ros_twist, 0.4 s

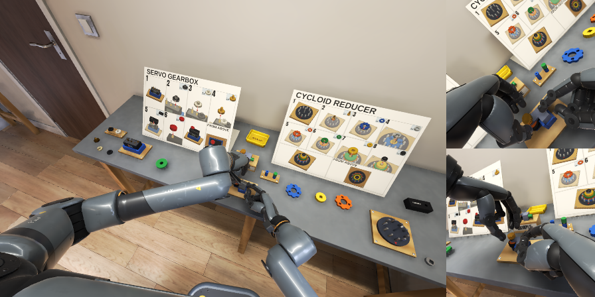R 419 -17 39, 20 80 -57, 97 -22 3, 0, tips 35 77 94, 29 110 121, 6 40 65, -13 38 59. L 497 12 74, -1 0 -100, -89 46 1, 31, tips 17 -23 123, 26 -71 124, 6 -70 124, -13 -40 67. Base. Camera 124 11 671, 63 9 -77, 14 -99 0

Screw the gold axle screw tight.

right_twist: {linear: {x: 0.000, y: 0.000, z: 0.000}, angular: {x: 0.00, y: 0.00, z: 0.00}}
right_gripper: {position: 0.000}
right_thumb: {thumb_x: 0.000, thumb_y: 0.000, thumb_z: 0.000}
right_index: {index_x: 0.000, index_y: 0.000, index_z: 0.000}
right_middle: {middle_x: 0.000, middle_y: 0.000, middle_z: 0.000}
right_ring: {ring_x: 0.000, ring_y: 0.000, ring_z: 0.000}
left_twist: {linear: {x: -0.002, y: 0.000, z: -0.010}, angular: {x: 0.00, y: -0.01, z: 1.49}}
left_gripper: {position: 0.031}
left_thumb: {thumb_x: 0.000, thumb_y: 0.000, thumb_z: 0.000}
left_index: {index_x: 0.000, index_y: 0.000, index_z: 0.000}
left_middle: {middle_x: 0.000, middle_y: 0.000, middle_z: 0.000}
left_ring: {ring_x: 0.000, ring_y: 0.000, ring_z: 0.000}
cmd_vel: {linear: {x: 0.000, y: 0.000}, angular: {z: 0.000}}
